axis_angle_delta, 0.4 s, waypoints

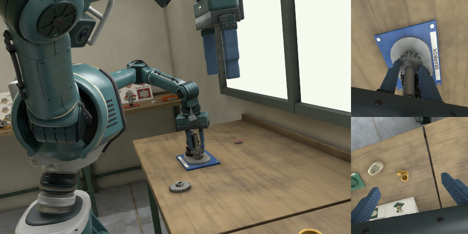R 354 -325 376, 0 0 -100, 0 100 0, 110. L 397 259 68, 5 13 -99, -92 39 0, 33. Base. Camera 195 -880 420, 12 97 -20, 98 -15 -14

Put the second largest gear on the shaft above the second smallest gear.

right position: 0.0 0.0 0.0
left position: -0.1 0.3 6.2
base: 0.0 0.0 0.0
